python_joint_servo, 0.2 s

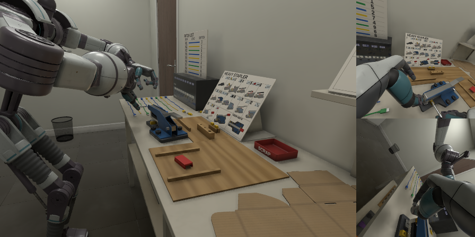R joints 89 63 -90 135 77 -25 -48, 481 -31 114, 41 35 -85, -29 93 24, 1, tips 22 43 153, 24 74 155, 9 55 79. L joints 92 69 -89 143 22 -48 121, 545 83 191, 11 -69 -71, -99 -16 0, 34, tips 21 -20 153, 21 -95 154, 9 -55 93. Torso joints 465. Camera 534 -1143 385, 14 95 -30, 99 -14 0
right.servo_j([1.548, 1.095, -1.573, 2.356, 1.336, -0.435, -0.835])
right.gripper.move(0.001)
right.move_thumb(0.022, 0.043, 0.153)
right.move_index(0.024, 0.074, 0.155)
right.move_middle(0.009, 0.055, 0.079)
left.servo_j([1.613, 1.205, -1.561, 2.488, 0.386, -0.830, 2.110])
left.gripper.move(0.034)
left.move_thumb(0.021, -0.020, 0.153)
left.move_index(0.021, -0.095, 0.154)
left.move_middle(0.009, -0.055, 0.093)
torso.move(0.465)

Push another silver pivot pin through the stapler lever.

right.servo_j([1.522, 1.094, -1.588, 2.339, 1.365, -0.371, -0.928])
right.gripper.move(0.000)
right.move_thumb(0.023, 0.051, 0.151)
right.move_index(0.025, 0.066, 0.153)
right.move_middle(0.008, 0.055, 0.080)
left.servo_j([1.612, 1.205, -1.561, 2.489, 0.384, -0.830, 2.112])
left.gripper.move(0.035)
left.move_index(0.021, -0.096, 0.154)
